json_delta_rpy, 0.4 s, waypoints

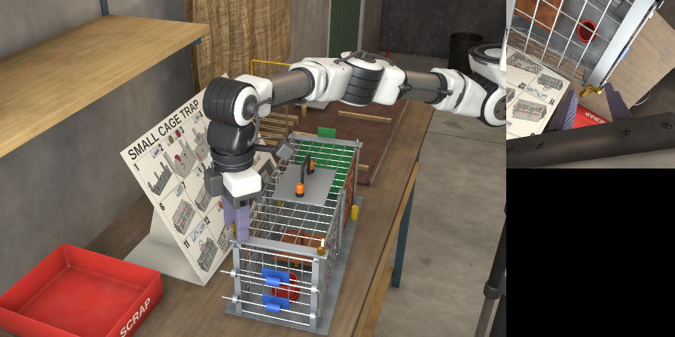R 593 580 184, 0 0 -100, -75 66 0, 43. Base. Camera 258 1240 732, 36 -78 -51, -91 -40 -2

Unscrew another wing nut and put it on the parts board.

{"arm": {"rotation": {"roll": 0.0, "pitch": 0.0, "yaw": -2.5}, "grip": 0.02}}
